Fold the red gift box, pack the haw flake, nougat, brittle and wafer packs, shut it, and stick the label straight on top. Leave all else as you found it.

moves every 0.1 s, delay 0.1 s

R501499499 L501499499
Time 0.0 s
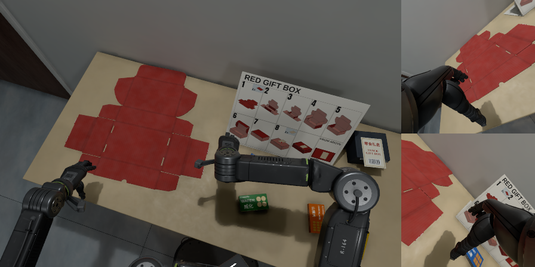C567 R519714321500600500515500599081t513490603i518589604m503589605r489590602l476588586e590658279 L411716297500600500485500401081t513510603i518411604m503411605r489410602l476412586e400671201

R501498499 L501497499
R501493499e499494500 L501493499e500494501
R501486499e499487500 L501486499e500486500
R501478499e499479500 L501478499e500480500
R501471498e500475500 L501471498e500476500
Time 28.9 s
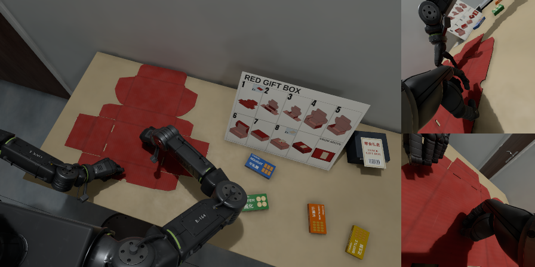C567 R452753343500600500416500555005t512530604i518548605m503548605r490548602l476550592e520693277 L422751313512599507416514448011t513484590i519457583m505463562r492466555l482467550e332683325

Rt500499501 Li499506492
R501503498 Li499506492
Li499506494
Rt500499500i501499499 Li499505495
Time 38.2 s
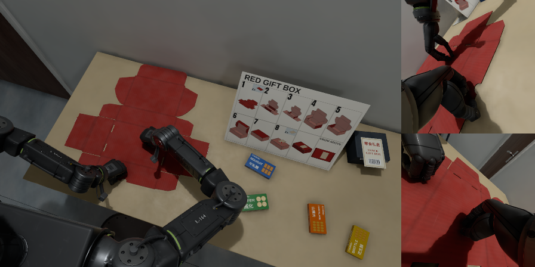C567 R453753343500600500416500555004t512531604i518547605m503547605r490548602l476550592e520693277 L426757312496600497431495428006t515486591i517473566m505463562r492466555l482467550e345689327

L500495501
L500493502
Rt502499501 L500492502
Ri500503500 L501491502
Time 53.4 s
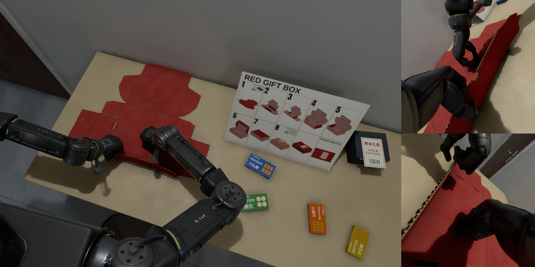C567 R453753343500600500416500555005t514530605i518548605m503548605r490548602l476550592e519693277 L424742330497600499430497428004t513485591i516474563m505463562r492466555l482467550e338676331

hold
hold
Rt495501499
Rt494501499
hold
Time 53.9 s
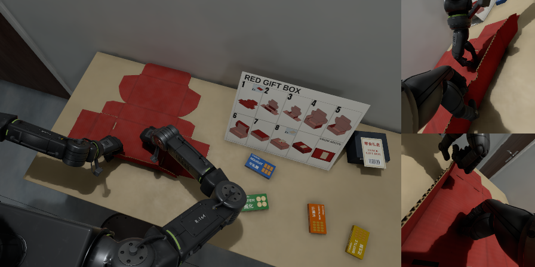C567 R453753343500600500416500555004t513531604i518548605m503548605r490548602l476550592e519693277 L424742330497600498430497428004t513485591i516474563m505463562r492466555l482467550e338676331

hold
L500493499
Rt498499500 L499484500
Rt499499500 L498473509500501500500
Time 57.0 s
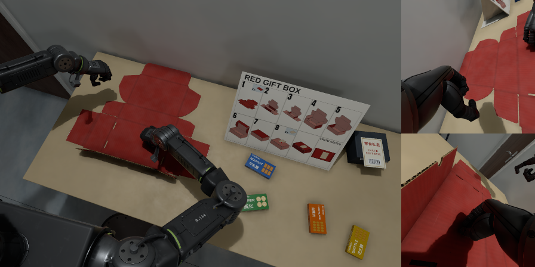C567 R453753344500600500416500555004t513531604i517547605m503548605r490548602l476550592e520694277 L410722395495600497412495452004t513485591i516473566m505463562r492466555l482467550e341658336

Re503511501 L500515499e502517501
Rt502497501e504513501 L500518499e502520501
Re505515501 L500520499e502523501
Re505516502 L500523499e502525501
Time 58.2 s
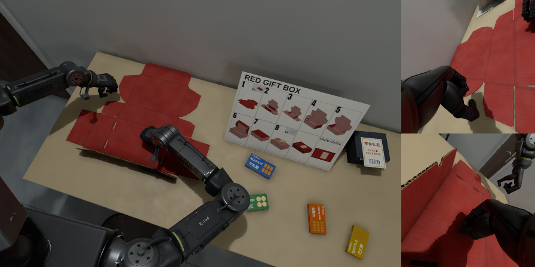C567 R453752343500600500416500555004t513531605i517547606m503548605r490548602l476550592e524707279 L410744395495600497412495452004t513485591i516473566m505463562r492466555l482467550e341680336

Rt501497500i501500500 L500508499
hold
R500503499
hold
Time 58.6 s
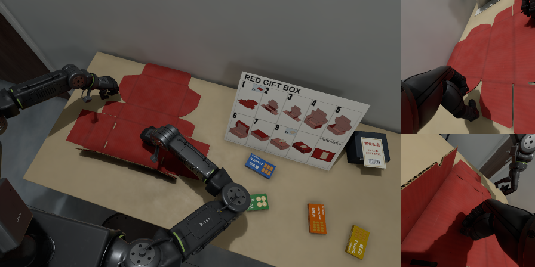C567 R453753343500600500416500555004t513531604i518547605m503548605r490548602l476550592e524708279 L410747395495600497412495452004t513485591i516473566m505463562r492466555l482467550e341682336

hold
R500503498i500501500
R500506498
R500507498t500499501
R500508498
Ri500501500
R501509499
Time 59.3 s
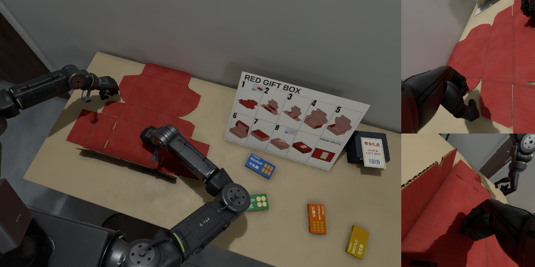C567 R453753343500600501416500555004t512531604i518547605m503548605r490548602l476550592e524708279 L410747395495600498412495452004t513485591i516473566m505463562r492466555l482467550e341682336

hold
Rt501498501
R500509499
hold
R500508499
Rt501497501
hold
R500509499
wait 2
L501501502
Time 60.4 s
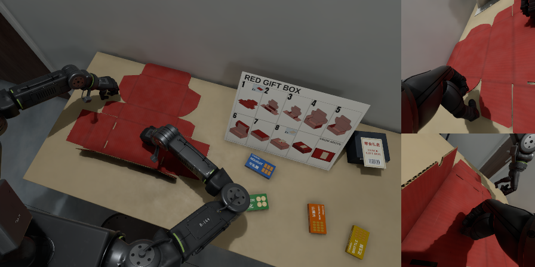C567 R453753343500600500416500555004t513531605i518548605m503548605r490548602l476550592e524708279 L410747395495600498412495452004t513485591i516473566m505463562r492466555l482467550e341682336

L502503504
L503505507
Rt500497500 L504507508
L505508509
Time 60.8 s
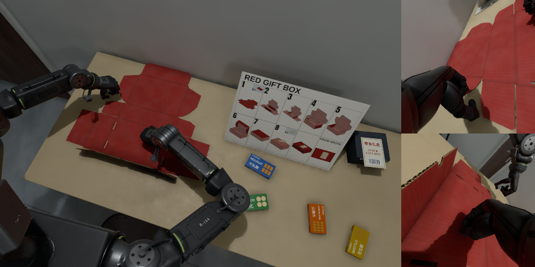C567 R453753343500600500416500555004t513531604i518548605m503548605r490548602l476550592e524708279 L411748397495600497412495452004t513485591i516473566m505463562r492466555l482467550e344684336

L505508510
L505508511
Rt500498501 L505508511
Ri500500501 L505508511
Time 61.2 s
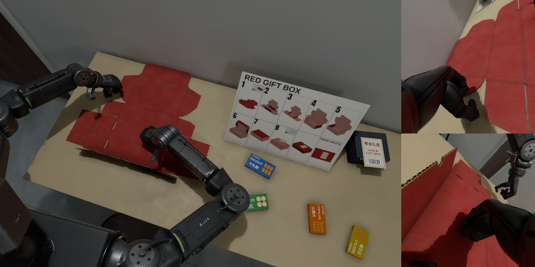C567 R453753343500600500416500555004t513530604i518547605m503547605r490548602l476550592e524708279 L413751401495600497412495453004t513485591i516473566m505463562r492466555l482467550e348687337

L504508510
L505508510501501500500
Rt500499501 L505509509
L506509507
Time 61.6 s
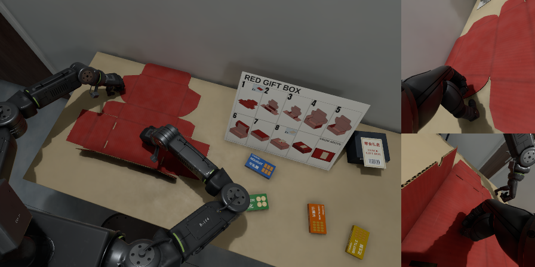C567 R452753344500600501416500555004t513530604i518546605m503548605r490548602l476550592e524708279 L414754404496600497412495453004t513485591i516473566m505463562r492466555l482467550e354690338

Rt500500501i500502500 L505509504
L504507502
L503505502
L502503501
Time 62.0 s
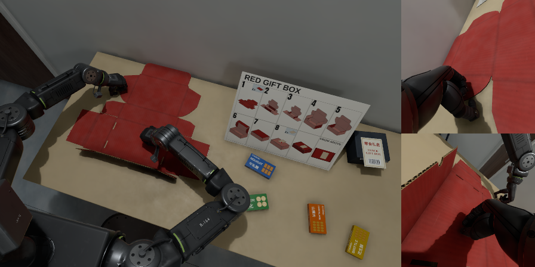C567 R453753343500600500416500555004t513532605i518548605m503548605r490548602l476550592e524708279 L416756406495600498412495453004t513485591i516473566m505463562r492466555l482467550e357692338

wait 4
Rt500498501
hold
Rt500497501 L499500500
hold
R500508499i500499500
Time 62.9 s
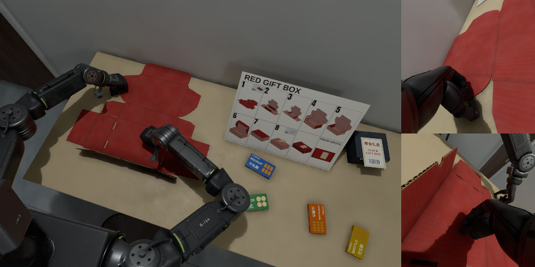C567 R453752343500600500416500555004t513532605i518548605m503548605r490548602l476550592e524708279 L416757406495600498412495453004t513485591i516473566m505463562r492466555l482467550e358692338

hold
Rt499497500
L500500500
hold
L500501500
Ri500501500
R501509499 L500501499
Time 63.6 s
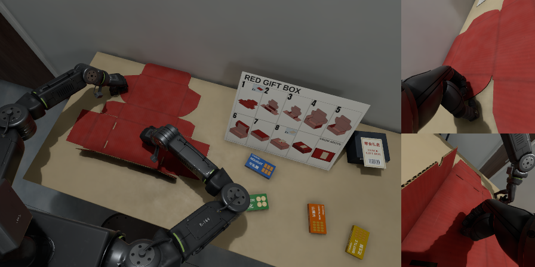C567 R453753343500600500416500555004t513531604i518547605m503547605r490548602l476550592e524708279 L416757406495600498412495453004t513485591i516473566m505463562r492466555l482467550e358692338

L500501499
hold
L500502500
Ri500501501
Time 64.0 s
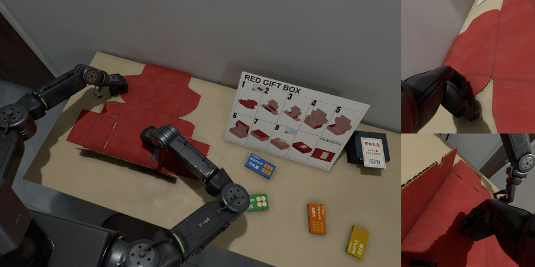C567 R453753343500600500416500555004t513531604i518547605m503548605r490548602l476550592e524708279 L416757406495600498412495453004t513485591i516473566m505463562r492466555l482467550e358693338

L500502499
Rt499498501 L500502499
hold
L500503500
hold
Ri500502500 L500500500
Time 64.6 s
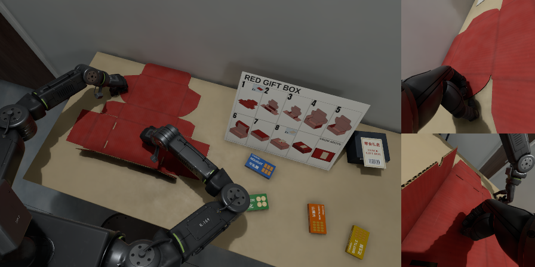C567 R453753343500600501416500555004t513531604i518547605m503548605r490548602l476550592e524708279 L416758406495600498412495453004t513485590i516473566m505463562r492466555l482467550e358693338

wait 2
Ri500502501
R500509499
hold
Rt499498501
hold
L501501500
L502501500
L503502500
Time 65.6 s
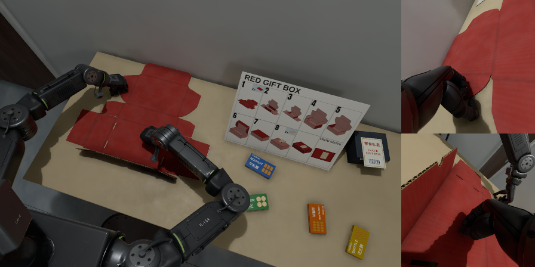C567 R453753343500600500416500555004t513531605i517547605m503548605r490548602l476550592e524708279 L416757406495600498412495453004t513485590i516473566m505463562r492466555l482467550e358693338

hold
Ri501503501 L502501501
L502501501
L503501501
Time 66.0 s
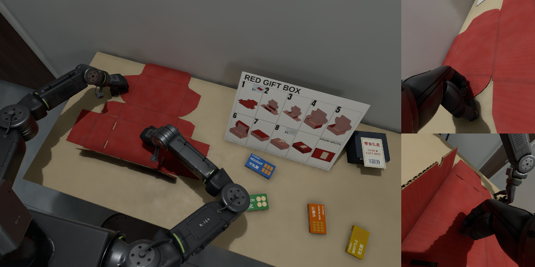C567 R453753343500600500416500555004t513531605i518547605m503548605r490548602l476550592e524708279 L417758406495600498412495453004t513485590i516473566m505463562r492466555l482467550e360693338

Ri501503500 L503502501
hold
L502501501
R500509499t499497501 L502501501
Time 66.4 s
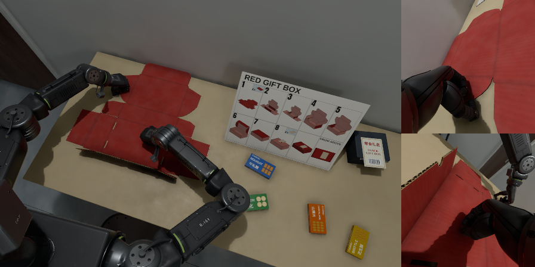C567 R453753343500600500416500555004t512531605i519549605m503548605r490548602l476550592e524708279 L418758406495600498412495453004t513485590i516473566m505463562r492466555l482467550e361693338

Ri499500501
hold
hold
Ri499500500
hold
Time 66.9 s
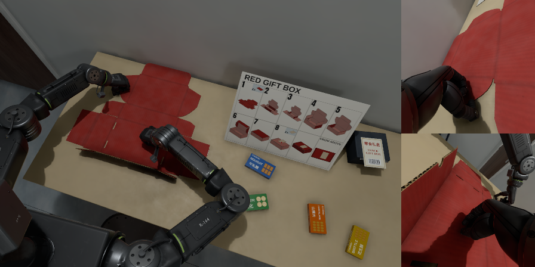C567 R452753343500600500416500555004t512531605i517548606m503548605r490548602l476550592e524708279 L418758407495600498412495453004t513485590i516473566m505463562r492466555l482467550e361693338

hold
Rt501498500
L501502500
L502501500
Ri501500500
L502501500
L502501500
Rt501499501
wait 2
L501500500501500500500
L502499500502500499500
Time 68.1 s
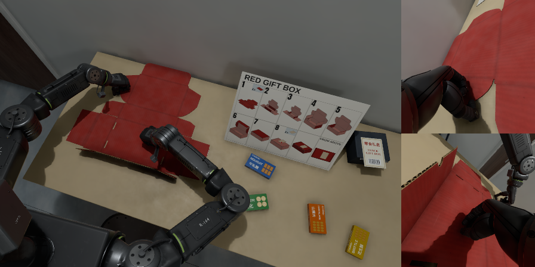C567 R452753343500600501416500555004t513531605i518548606m503548605r490548602l476550592e524708279 L418757407495600498412495453005t513485590i516473566m505463562r492466555l482467550e362693338

L502497500503500499500
Rt501499500i499500500 L502495500505500498500
L502493499506500498500
L501491499508500498500
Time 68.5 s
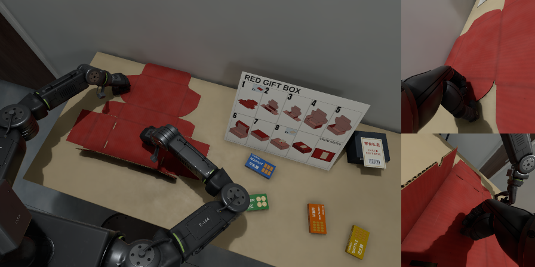C567 R452753343500600500416500555005t512530604i518548605m503548605r490548602l476550592e524708279 L419756407497600503412498453006t513486591i516473566m505463562r492466555l482467550e358692338

L501489499508500497500
L501489499508500497500
L500489498509500497500
Ri500499500 L500489497510500497500
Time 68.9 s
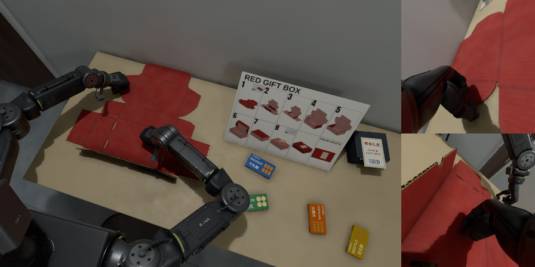C567 R452753343500600500416500555005t512530604i517548605m503548605r490548602l476550592e524708279 L419753407500599513412506453004t513485591i516473566m505463562r492466555l482467550e352690338

Rt502500501 L500488496511500497500
L500488496510500496500
L500491496507500497500
hold
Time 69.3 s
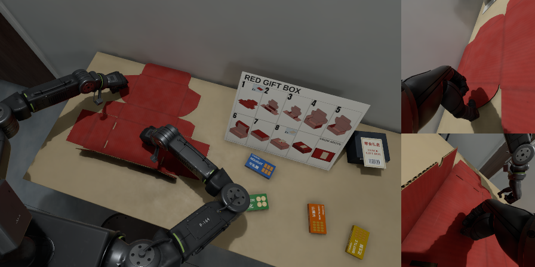C567 R452752343500600500416500555004t512531605i518548606m503548605r490548602l476550592e524708279 L419749406503597525412515454004t513485591i516473566m505463562r492466555l482467550e346687337

Rt502500500
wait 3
Ri500500499
L501501500
hold
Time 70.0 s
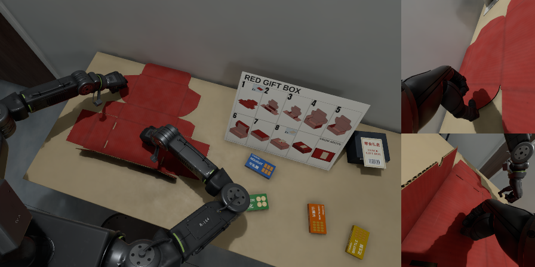C567 R453753343500600500416500555004t513531604i518547605m503548605r490548602l476550592e524708279 L419748406504597525412516454004t513485591i516473566m505463562r492466555l482467550e345687337

hold
Ri500500501
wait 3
R500506498i500501500
R500503498
R500501499t501499501
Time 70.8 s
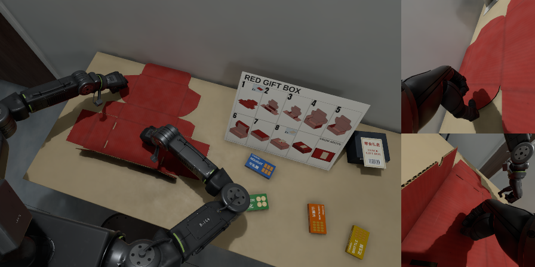C567 R453753343500600500416500555003t513531604i517547605m503548605r490548602l476550592e524708279 L419749406504597525412515454004t513485591i516473566m505463562r492466555l482467550e346687337

L500499499
hold
R500502498
Rt500499500
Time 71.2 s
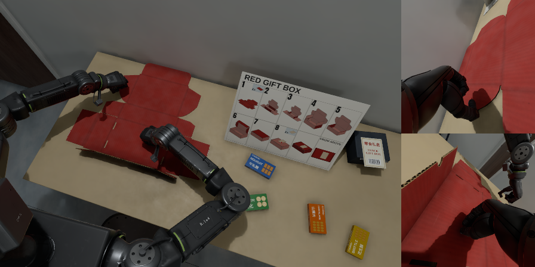C567 R453752343500600500416500555004t513532605i518548605m503548605r490548602l476550592e524708279 L419748406504597525412515454004t513485591i516473566m505463562r492466555l482467550e345687337

hold
hold
Rt500498500
hold
R500501499
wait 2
R500501498
R499502496
R498502493t500498500
R497502490
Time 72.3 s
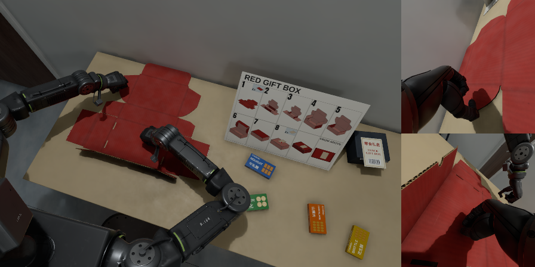C567 R453753343500600500416500555003t512532604i517548605m503548605r490548602l476550592e525708278 L419749406504597525412515454004t513485591i516473566m505463562r492466555l482467550e345687337

R497502488t501497501
R497502488t501498501
R497502488
R497502488t502498501
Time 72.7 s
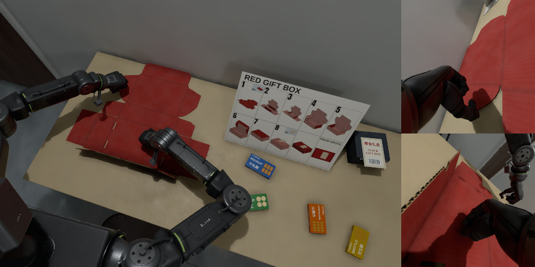C567 R452753340500600501416500555004t511531604i517548605m503548605r490548602l476550592e526708277 L419748406504597525412515454004t513485591i516473566m505463562r492466555l482467550e345687337

R497502487
R496502487t503498501
R496502487
R497502487t504498501
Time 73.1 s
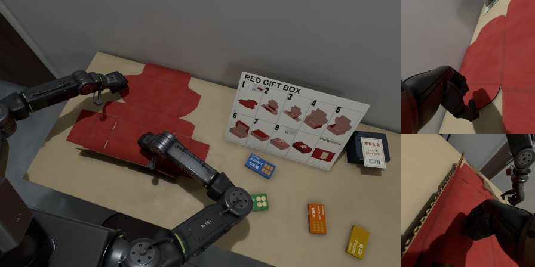C567 R450753336500600501416500555004t511531604i517548605m503548605r490548602l476550592e526709276 L419749406504597525412515454004t513485591i516473566m505463562r492466555l482467550e345687337

R497502488
R497502489t504497501
R497502491
R498502492
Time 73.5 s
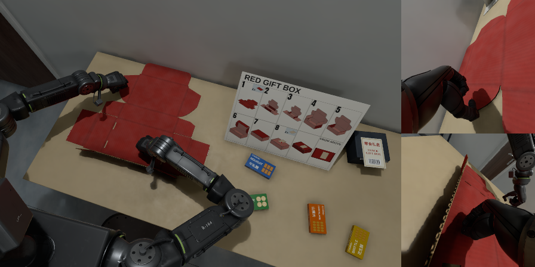C567 R450753333500600501416500555003t512532604i517548605m503548605r490548602l476550592e527709274 L419749406504597525412515454004t513485591i516473566m505463562r492466555l482467550e345687337

R499502494t504496501
hold
hold
hold
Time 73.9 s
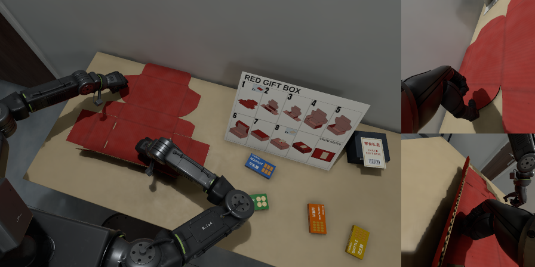C567 R449753332500600500416500555004t513531604i517548605m503548605r490548602l476550592e527709274 L419749406504597525412515454004t513485591i516473566m505463562r492466555l482467550e345687337

R499499500500499500500t503493501i500503500m500503500r500503500l500503500
R498497502500498500500t503486501i500510500m500508500r500508500l500507500
R497494505500497501500t502479500i500515500m500512500r500512500l500512500
R497492507500496501500t500479499i500517500m500517500r500516500l499513501
R496492510500495500500t498484499i500517500m500518500r500517500l500518500
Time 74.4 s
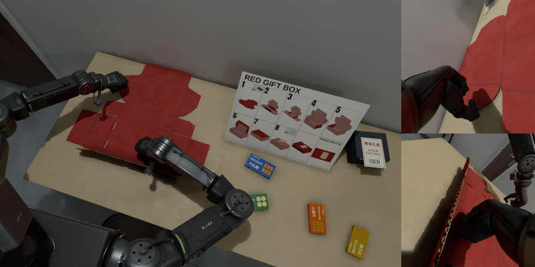C567 R449752333500600500415500553029t516516605i518559605m503557605r490557602l476559592e526709275 L419749406504597525412515454004t513485591i516473566m505463562r492466555l482467550e345687337

R495493511500494500500t497487499i500517500m500518500r500515501l501518498
R494496512500494500500t498486500i500516500m500518500r500519500l500517496
R494498512500494500500t499485499i500515500m500518500r500517500l501513494
R494499512500494500500l500509495
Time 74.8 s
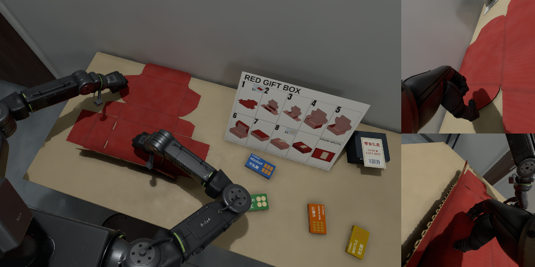C567 R447750337500600500412500547070t513497605i518580606m503580606r490579603l476580590e524708280 L419749406504597525412515454004t513485591i516473566m505463562r492466555l482467550e345687337

R493500512500494500500i500506499r500508499l500506497
R493500513500495500500i500503499l499505497
R493501512501495500500
R494502510501496500500l500502499
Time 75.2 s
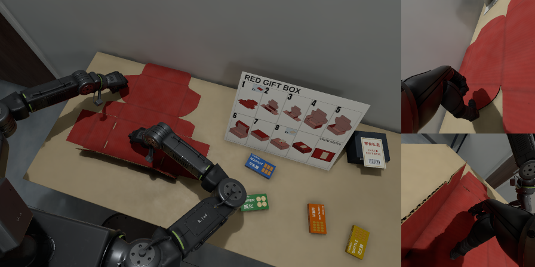C567 R445750341500600499409500541081t513490603i518588605m503589606r490590602l477586587e520708284 L419749406504597525412515454004t513485591i516473566m505463562r492466555l482467550e345687337

R496504507501496500500
R497505504500498500500
R499505501
hold
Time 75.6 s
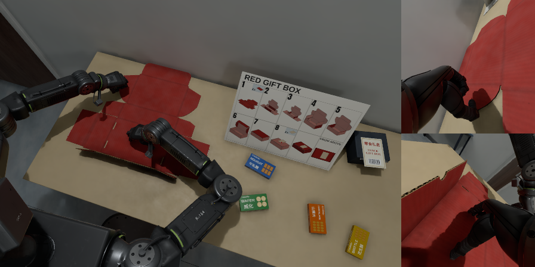C567 R443751344500600500407500537081t513490603i518586605m503589606r490590602l477588586e518709286 L419749406504597525412515454004t513485591i516473566m505463562r492466555l482467550e345687337

hold
R500500499
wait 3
R500500499
hold
R500501499
hold
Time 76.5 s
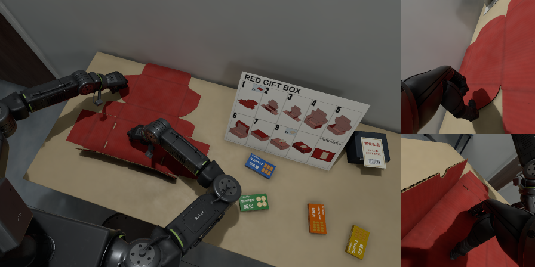C567 R443752344500600500407500537081t513490603i518586605m503589606r490590602l476588586e518709286 L419749406504597525412515454004t513485591i516473566m505463562r492466555l482467550e345687337

R499501499
hold
R500501499
R500501499
hold
R500502499
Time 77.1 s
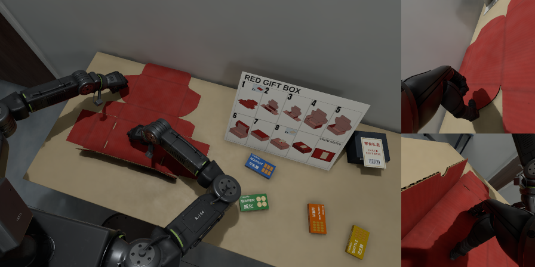C567 R443753344499600500407499537081t513490603i518586605m503589605r490590602l476588586e518709285 L419749406504597525412515454004t513485591i516473566m505463562r492466555l482467550e345687337

hold
R500502499
R500499499
hold
Rm500501500
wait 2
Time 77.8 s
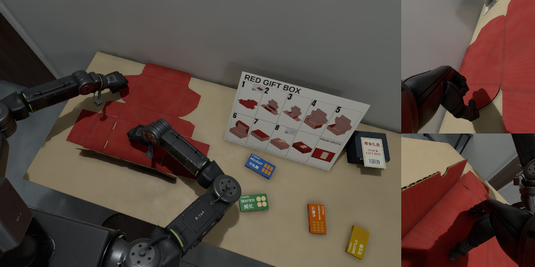C567 R443753344500600500407500537081t513490603i518586605m503590605r490590602l476588586e518709285 L419749406504597525412515454004t513485591i516473566m505463562r492466555l482467550e345687337

hold
R500500499
R500502499
R500503499
R500504499m500499500
R500503499
hold
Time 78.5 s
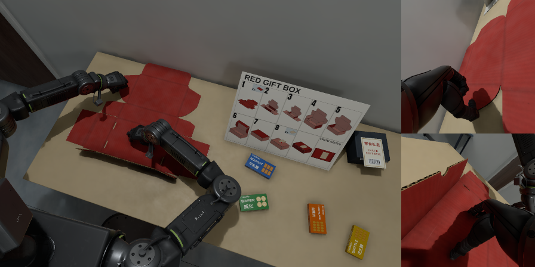C567 R443753344499600500407499537081t513490603i518586605m503590605r490590602l476588586e518710285 L419748406504597525412515454004t513485591i516473566m505463562r492466555l482467550e345687337

R500502499
hold
Rm500499501
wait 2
R500502498m500499501
R499502497
R499502494
R498502491m501499501
R497502488
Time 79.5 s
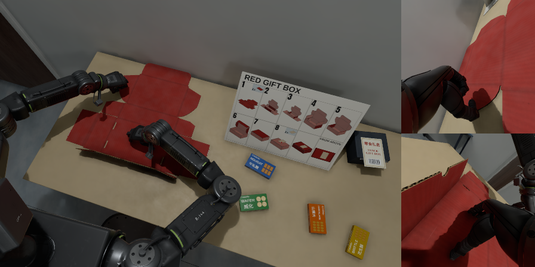C567 R443753343499600500407499537081t513489603i518586605m502590605r490590602l476588586e519710285 L419749406504597525412515454004t513485591i516473566m505463562r492466555l482467550e345687337

R497502487
R496502487m502498501
R497502487m502497501
R496503487
